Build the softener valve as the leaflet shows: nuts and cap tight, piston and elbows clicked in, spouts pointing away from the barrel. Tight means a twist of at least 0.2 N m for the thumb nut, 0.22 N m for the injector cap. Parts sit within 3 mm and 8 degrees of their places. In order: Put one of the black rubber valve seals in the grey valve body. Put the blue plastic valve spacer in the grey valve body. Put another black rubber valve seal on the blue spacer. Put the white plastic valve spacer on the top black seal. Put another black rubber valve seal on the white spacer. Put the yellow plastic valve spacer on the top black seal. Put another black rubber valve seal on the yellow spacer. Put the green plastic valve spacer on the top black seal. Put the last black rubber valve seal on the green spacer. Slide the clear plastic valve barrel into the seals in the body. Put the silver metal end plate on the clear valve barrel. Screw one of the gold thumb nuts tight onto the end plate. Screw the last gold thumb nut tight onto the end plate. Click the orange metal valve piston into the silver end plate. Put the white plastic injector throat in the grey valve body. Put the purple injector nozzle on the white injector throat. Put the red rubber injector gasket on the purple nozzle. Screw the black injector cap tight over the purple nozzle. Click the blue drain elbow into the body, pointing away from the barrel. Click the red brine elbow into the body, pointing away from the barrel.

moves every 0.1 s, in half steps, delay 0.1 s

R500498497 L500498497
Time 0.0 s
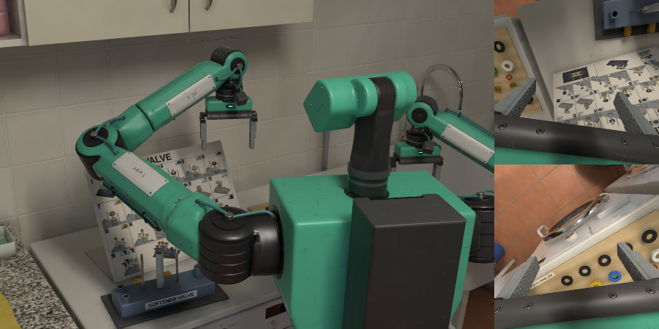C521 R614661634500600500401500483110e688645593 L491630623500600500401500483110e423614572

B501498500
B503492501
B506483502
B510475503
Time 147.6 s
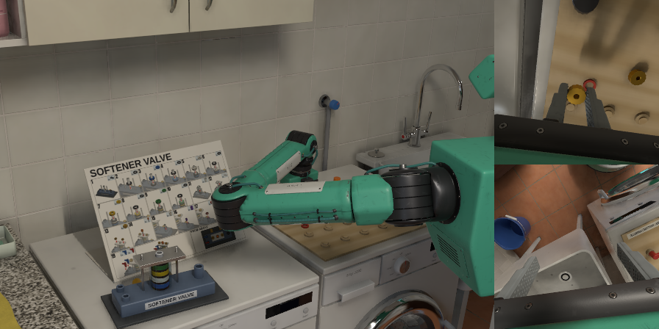C521 R705661691500600500403500475110e786636657 L541696669500600501579500562025e495653588

L455452413499468499500
L451456412499466499500
L448460412497466500500
L445464415499466501500
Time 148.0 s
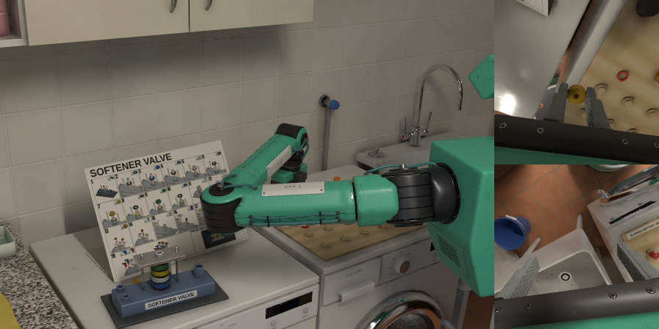C521 R705661691500600500403500475110e786636657 L533687654500600501564499577025e490645568

L442466415500464500500
L439468415499466499500
L438470416499466499500
L437472418500466500500
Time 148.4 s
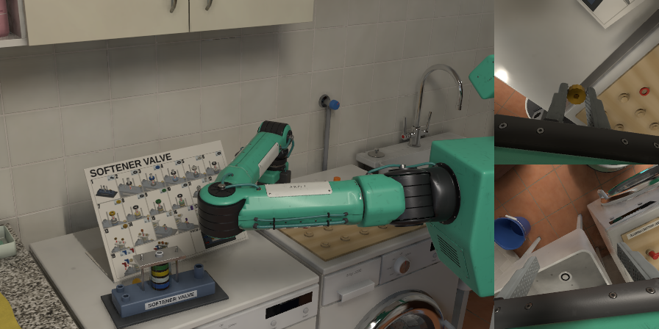C521 R705661691500600500403500475110e786636657 L520679635500600501541500591025e490634544

L435474419500466500500
L434478421500466500500e534462412
L431480421500468500500
L430480423500468500500
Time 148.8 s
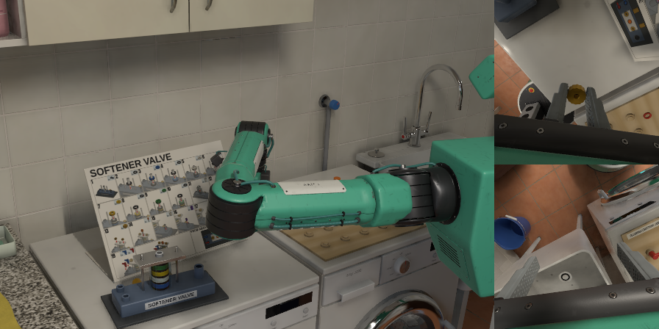C521 R705661691500600500403500475110e786636657 L506674618500600500517500599025e497623522

L430484423499466501500
L427486425499466501500
L423488427500466500500
L422492429500466500500e528488463
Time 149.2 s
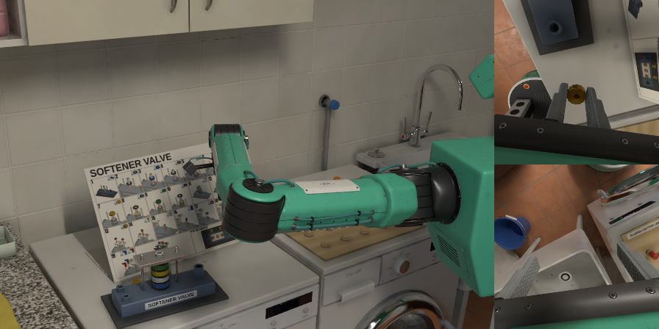C521 R705661691500600500403500475110e786636657 L488670599500600500488500599025e506616506

L419496431500468500500e521494474
L419500440499468501500e513492485
L425504448499470501500e507494493
L443504464500478503500
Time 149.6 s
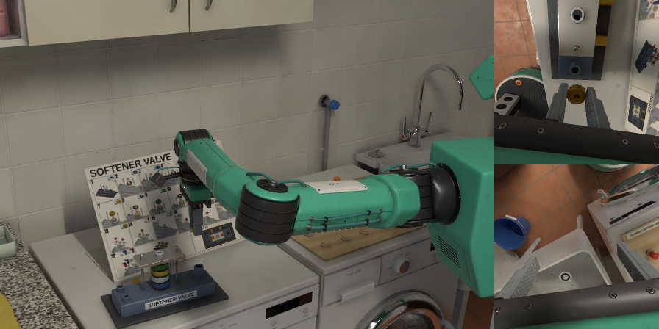C521 R705661691500600500403500475110e785637657 L472669586501600500467500594025e511614500

L465504479501488501500
L487502491500494500500
L497498497
L501496499499500501500
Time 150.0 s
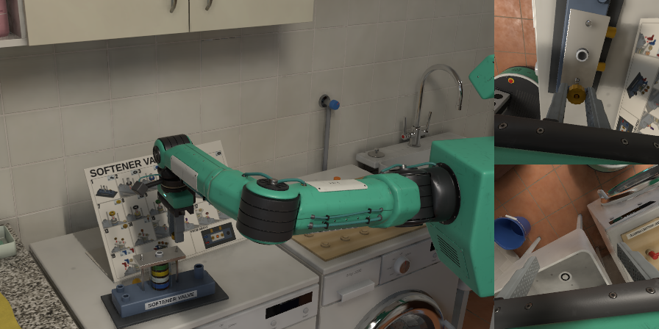C521 R705661691500600500403500475110e786636657 L461671579500600500453500589025e511613500

hold
L503498500
L503502500
L503506500
